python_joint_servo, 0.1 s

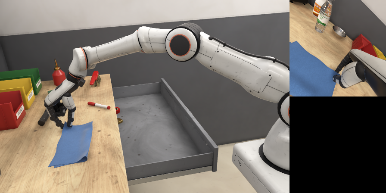R joints 38 59 47 10 56 -65, 757 -435 182, -6 -3 -100, 100 -1 -6, 0, tips 21 53 177, 23 81 179, 9 63 100, -14 56 93, -30 56 83. Torso joints 540. Camera 560 478 669, -15 -90 -40, -98 18 -6
arm.servo_j([0.657, 1.034, 0.822, 0.180, 0.969, -1.136])
arm.gripper.move(0.000)
arm.move_thumb(0.021, 0.053, 0.177)
arm.move_index(0.023, 0.081, 0.179)
arm.move_middle(0.009, 0.063, 0.100)
arm.move_ring(-0.014, 0.056, 0.093)
arm.move_little(-0.030, 0.056, 0.083)
torso.move(0.540)

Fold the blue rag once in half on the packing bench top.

arm.servo_j([0.657, 1.027, 0.828, 0.193, 0.961, -1.129])
arm.gripper.move(0.002)
arm.move_thumb(0.021, 0.051, 0.177)
arm.move_index(0.023, 0.082, 0.178)
arm.move_middle(0.009, 0.063, 0.102)
arm.move_ring(-0.014, 0.057, 0.093)
arm.move_little(-0.030, 0.056, 0.084)
